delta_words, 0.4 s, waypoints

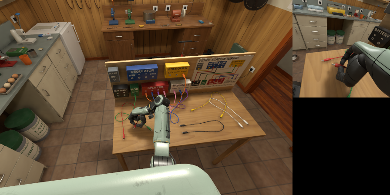R -71 778 447, -21 91 -35, -87 0 50, 0, tips 23 41 129, 25 67 131, 8 54 78, -13 51 69. Base. Head 83 48. Camera 847, 0 74 67, 100 0 0

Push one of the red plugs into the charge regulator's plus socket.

R right 17 up 31 away 22 cw 14t501508496i501493496m500500498r500501498 B500500500
